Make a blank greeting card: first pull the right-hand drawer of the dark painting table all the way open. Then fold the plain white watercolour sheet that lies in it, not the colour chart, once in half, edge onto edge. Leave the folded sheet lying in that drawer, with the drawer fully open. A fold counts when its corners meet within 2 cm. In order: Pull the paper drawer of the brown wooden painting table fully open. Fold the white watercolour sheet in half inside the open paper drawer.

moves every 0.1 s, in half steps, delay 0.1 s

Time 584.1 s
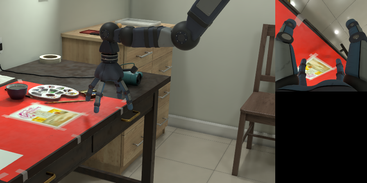C518 R480624593500600500458500409150t500414647i586500647m500586647r414500647e541557566

hold
R508500498502502505500t500504500i496500500m500496500r504500500
R520500492505506512500t500507500i493500500m500493500r507500500
R534504484508512518500t500510500i491500500m500490500r510500500
R541504483509516525500t500510500i490500500m500490500r510500500
R547504480510516528500t500508500i490500500m500490500r510500500
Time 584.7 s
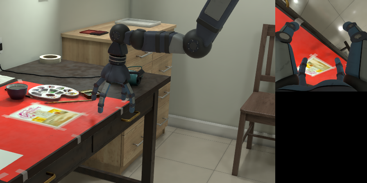C518 R485624591489599505452499412137t500423647i577500647m500576647r424500647e550562562

R550504479510516528500t500506500i489500500m500490500r510500500
R549504481509516530500t500505500i489500500m500489500r511500500
R547504480507516529500t500506500i489500500m500489500r511500500
R547506480506514531500t500507500i489500500m500489500r511500500
R544506481505514532500t500508500i489500500m500489500r511500500
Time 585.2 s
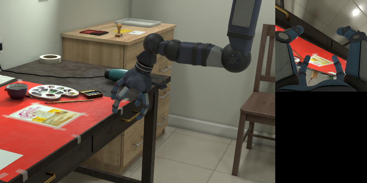C518 R497625586464592516440491420111t500434647i561500647m500560647r439500647e578569549

R547506480505514532500t500508500i489500500m500489500r511500500
R545508479505514532500t500508500i489500500m500489500r511500500
R547510480504514531500t500508500i488500500m500488500r512500500
R547508480504514531500t500508500i488500500m500488500r512500500
R547508480503512533500t500509500i488500500m500488500r512500500
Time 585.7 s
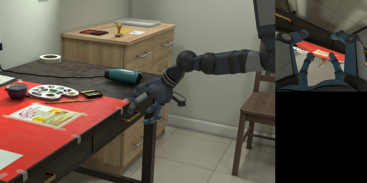C518 R511626580440575527435473429078t500448647i542500647m500542647r458500647e608564536

R547510480503512533500t500510499i494500499m500494499r506500499
R545512479503510533500t500511499i494500499m500494499r506500499
R545512483503510533500t500511500r503500500
R544512481500510534500t500501500i498500500m500498500r502500500
R544512481500508534500t500507498i487500496m500487496r513500496
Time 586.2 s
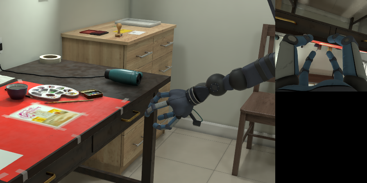C518 R523629574423553535439454435055t500462647i533500646m500533646r466500647e621557530

R546512482500508534500t500502500i500500501m500499500r501500500
R544512478499508536500t500504501i502500501m500502501
R544514481499506536500t500500501i502500501m500502501r498500501
R543514482500504534500t500502500i503500500m500503501r497500501
R538512484499504531500
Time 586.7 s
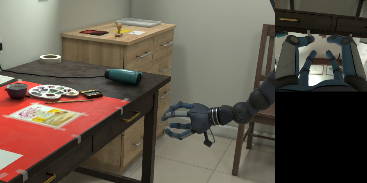C518 R536632569412526540454436439049t500466647i531500646m500531646r469500646e620558531

R531510485499504527500
R518506492500502516500
hold
R500500500
R500500500
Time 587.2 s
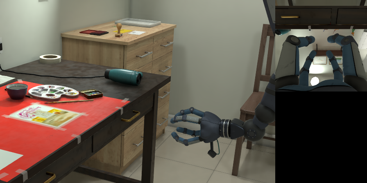C518 R540633567410514541461430440050t500467646i533500646m500533647r467500647e615561532

hold
B502497500
B508491500
B516482500
B523473500
B530465500
B535459500
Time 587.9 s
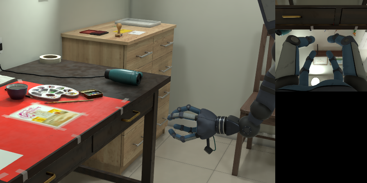C518 R538633576410514542461430440050t500467646i533500646m500533647r467500647e612561542

B538455500
B540453500
B541452499
B540453499
B537456500
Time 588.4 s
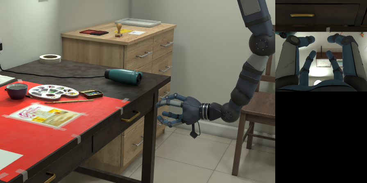C518 R528633611410514542461430440050t500467646i533500646m500533647r467500647e602561580

B533462500
B527468500
B521475500
B514484500
B506493500
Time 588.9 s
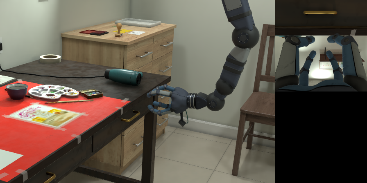C518 R522633634410514542461430440050t500467646i533500646m500533647r467500647e597561599

hold
hold
hold
hold
hold
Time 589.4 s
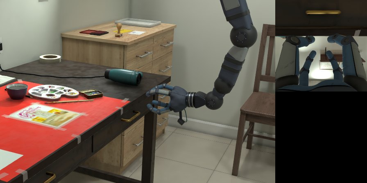C518 R521633635410514542461430440050t500467646i533500646m500533647r467500647e596561601

R500502500
R500514500e500514500
R500528500e503530499
R500542500e497542501
R500552500e488548505
R499550502e488548505
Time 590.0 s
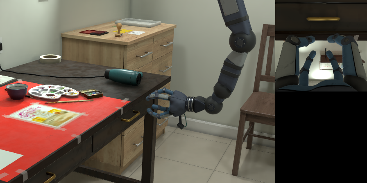C518 R521640635410515542461430440050t500467646i533500646m500533647r467500647e595566601

R500542500e497542501
R501540498e501538498
R500538500e503538499
R500530500e512534495
R500516500e515522492
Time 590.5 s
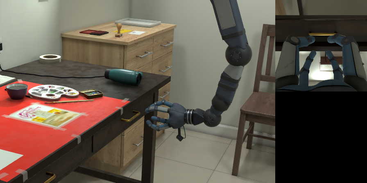C518 R521652636410514542461430440050t500467646i533500646m500533647r467500647e594578602

hold
R500500500
hold
hold
R472506505m500499500r501500500
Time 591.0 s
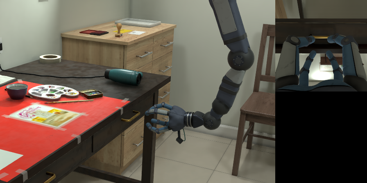C518 R521654636410514542461430440050t500467646i533500646m500533647r467500647e596581601

R445510514t500503500i497500500m500497500r503500500
R436510522t500505499i493500498m500493498r508500498
R447510524t500501500i499500500m500499500r501500500
R458508519500498500500t500501500i499500500m500499500r502500500
R468504513t500506498i492500498m500491497r509500497
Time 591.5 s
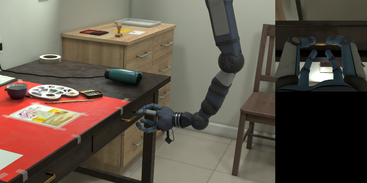C518 R509656640410514542461430440042t500470646i529500645m500528646r472500646e587585604

R482504508500500500500t500500501i500500501m500501501r499500501
R491502504t500499501r497500501
R495500502m500505502
hold
hold
